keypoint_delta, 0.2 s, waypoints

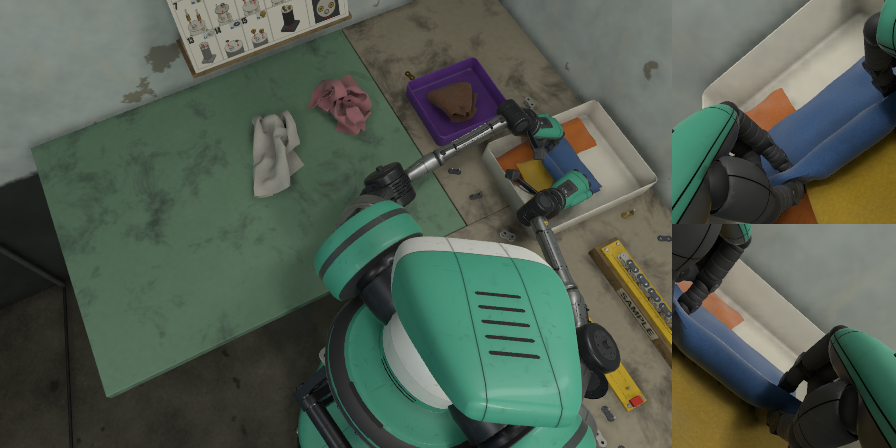R 587 1190 600, 40 88 26, 72 -48 50, 0, tips 14 35 124, 17 56 124, 7 45 63, -10 43 56, -22 42 51. L 535 1187 710, 15 99 -2, -94 14 -31, 0, tips 17 -37 124, 16 -56 126, 7 -44 67, -10 -41 60, -22 -41 54. Base. Camera 2042, 0 92 39, 100 0 0

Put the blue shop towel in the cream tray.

R498502498504498503497502498t502503499i500498499m500500503r500499502l500499502 L497501499495501499503500502t498504500i499496500m500500505r500500504l501501502 B500500500
